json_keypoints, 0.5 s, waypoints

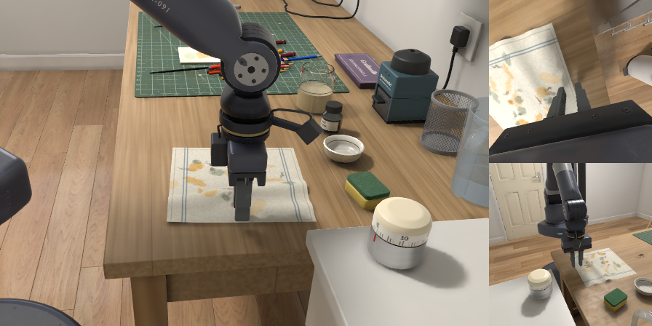R 454 312 788, 0 0 -100, 65 -76 0, 21. Camera 780 -169 1229, -47 70 -53, 81 58 5
{"arm": {"points": [453.2, 312.4, 908.0, 440.6, 327.9, 787.9, 466.9, 297.0, 788.0]}}

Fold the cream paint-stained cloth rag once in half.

{"arm": {"points": [454.6, 309.3, 901.7, 442.0, 324.8, 781.6, 468.2, 293.9, 781.8]}}
